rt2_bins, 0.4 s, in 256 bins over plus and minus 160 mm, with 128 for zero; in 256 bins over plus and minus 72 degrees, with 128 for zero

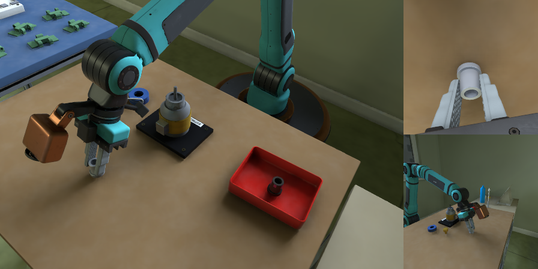R 913 -45 28, 37 -2 -93, 5 100 0, 24. Camera 1126 356 563, -59 -38 -72, -60 80 7

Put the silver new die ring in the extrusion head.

0 124 129 159 128 128 128 255
